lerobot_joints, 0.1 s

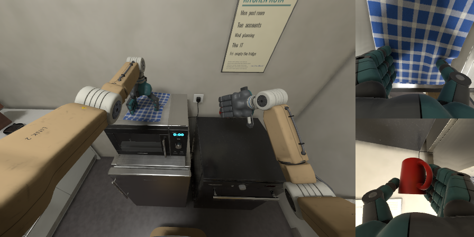R joints 27 27 104 31 -79 -87, 685 -279 368, 73 18 -66, -24 97 0, 69, tips 0 -54 180, 43 41 183, 14 41 183, -14 41 183, -43 41 183. L joints 74 15 25 16 -97 94, 726 233 318, 0 2 -100, -1 -100 -2, 121, tips 0 75 180, 43 -72 184, 14 -72 184, -14 -72 184, -43 -72 184. Torso joints 739. Head 2 42. Camera 106 0 794, 74 3 -67, 3 -100 0
{"right_j1.pos": 27.0, "right_j2.pos": 27.3, "right_j3.pos": 104.1, "right_j4.pos": 31.1, "right_j5.pos": -79.1, "right_j6.pos": -87.2, "right_grip.pos": 44, "right_thumb_x.pos": 0.0, "right_thumb_y.pos": -54.4, "right_thumb_z.pos": 179.9, "right_index_x.pos": 42.7, "right_index_y.pos": 40.7, "right_index_z.pos": 183.4, "right_middle_x.pos": 14.2, "right_middle_y.pos": 40.7, "right_middle_z.pos": 183.4, "right_ring_x.pos": -14.2, "right_ring_y.pos": 40.8, "right_ring_z.pos": 183.4, "right_little_x.pos": -42.7, "right_little_y.pos": 40.7, "right_little_z.pos": 183.4, "left_j1.pos": 73.6, "left_j2.pos": 15.1, "left_j3.pos": 24.8, "left_j4.pos": 15.8, "left_j5.pos": -97.3, "left_j6.pos": 93.8, "left_grip.pos": 77, "left_thumb_x.pos": 0.0, "left_thumb_y.pos": 74.6, "left_thumb_z.pos": 179.9, "left_index_x.pos": 42.7, "left_index_y.pos": -71.9, "left_index_z.pos": 183.6, "left_middle_x.pos": 14.2, "left_middle_y.pos": -71.9, "left_middle_z.pos": 183.6, "left_ring_x.pos": -14.2, "left_ring_y.pos": -71.9, "left_ring_z.pos": 183.6, "left_little_x.pos": -42.7, "left_little_y.pos": -71.9, "left_little_z.pos": 183.6, "t1.pos": 738.8, "pan.pos": 1.9, "tilt.pos": 41.9}

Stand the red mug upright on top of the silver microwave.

{"right_j1.pos": 32.5, "right_j2.pos": 25.3, "right_j3.pos": 100.1, "right_j4.pos": 35.2, "right_j5.pos": -80.9, "right_j6.pos": -93.6, "right_grip.pos": 35, "right_thumb_x.pos": 0.0, "right_thumb_y.pos": -31.3, "right_thumb_z.pos": 176.3, "right_index_x.pos": 42.7, "right_index_y.pos": 30.6, "right_index_z.pos": 181.4, "right_middle_x.pos": 14.2, "right_middle_y.pos": 30.6, "right_middle_z.pos": 181.4, "right_ring_x.pos": -14.2, "right_ring_y.pos": 30.7, "right_ring_z.pos": 181.4, "right_little_x.pos": -42.7, "right_little_y.pos": 30.6, "right_little_z.pos": 181.4, "left_j1.pos": 75.8, "left_j2.pos": 16.5, "left_j3.pos": 19.0, "left_j4.pos": 15.6, "left_j5.pos": -94.2, "left_j6.pos": 91.6, "left_grip.pos": 76, "left_thumb_x.pos": 0.0, "left_thumb_y.pos": 73.6, "left_thumb_z.pos": 181.0, "left_index_x.pos": 42.7, "left_index_y.pos": -70.9, "left_index_z.pos": 183.6, "left_middle_x.pos": 14.2, "left_middle_y.pos": -71.9, "left_middle_z.pos": 183.7, "left_ring_x.pos": -14.2, "left_ring_y.pos": -71.9, "left_ring_z.pos": 183.7, "left_little_x.pos": -42.7, "left_little_y.pos": -71.9, "left_little_z.pos": 183.7, "t1.pos": 738.8, "pan.pos": 1.9, "tilt.pos": 41.9}
